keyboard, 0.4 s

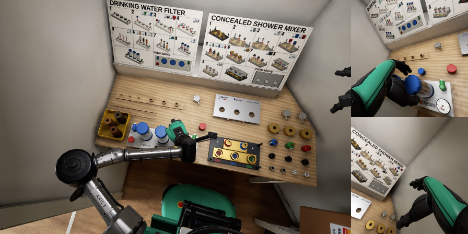R 482 558 267, 6 98 20, 25 -21 95, 96, tips 15 -12 123, 21 106 124, 4 106 125, -13 107 122, -28 104 102. L 11 850 207, 2 100 0, 39 -1 -92, 67, tips 15 -6 124, 24 -88 125, 7 -88 126, -10 -40 66, -21 -39 59. Base. Camera 1023, -1 95 32, 100 1 0

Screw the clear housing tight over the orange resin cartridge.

L> a1 q44 x1
